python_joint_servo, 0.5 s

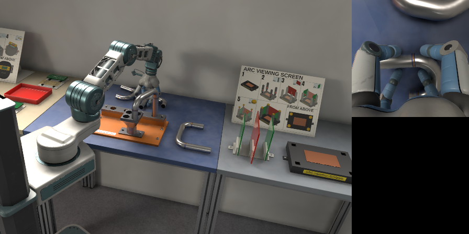R joints -10 4 55 59 -11 70 46, 706 115 881, -9 5 -99, 87 -48 -10, 55, tips 0 -37 158, 39 0 157, 0 37 157, -37 0 158. Torso joints 594. Base. Camera -504 -865 1695, 73 47 -50, 58 -81 9
arm.servo_j([-0.177, 0.061, 0.963, 1.032, -0.186, 1.222, 0.796])
arm.gripper.move(0.055)
arm.move_thumb(0.000, -0.037, 0.158)
arm.move_index(0.039, 0.000, 0.157)
arm.move_middle(0.000, 0.037, 0.157)
arm.move_ring(-0.037, 0.000, 0.158)
torso.move(0.594)
base.move(0.000, 0.000, 0.000)

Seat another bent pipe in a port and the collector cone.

arm.servo_j([-0.177, 0.064, 0.980, 1.011, -0.207, 1.235, 0.809])
arm.gripper.move(0.047)
arm.move_thumb(0.000, -0.036, 0.157)
arm.move_index(0.039, 0.000, 0.158)
arm.move_middle(0.000, 0.031, 0.157)
arm.move_ring(-0.026, 0.000, 0.158)
